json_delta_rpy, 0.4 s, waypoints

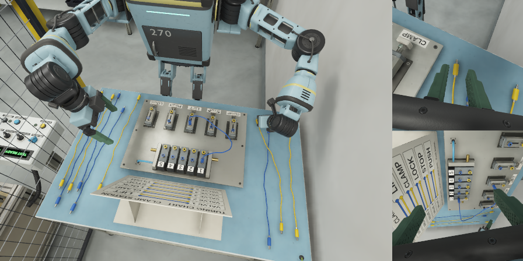R 623 -84 339, -9 36 -93, -97 -24 1, 110. L 341 456 90, -66 -15 -74, -22 98 -1, 28. Base. Camera 944 226 911, -51 -7 -86, -15 99 1

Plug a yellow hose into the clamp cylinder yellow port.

{"right": {"position": {"x": 0.0, "y": -0.1, "z": 0.0}}, "left": {"position": {"x": -17.4, "y": 2.2, "z": -37.6}, "rotation": {"roll": -0.6, "pitch": 2.0, "yaw": 3.6}}, "base": {"forward": 0.0, "left": 0.1, "turn_left": 0.0}}
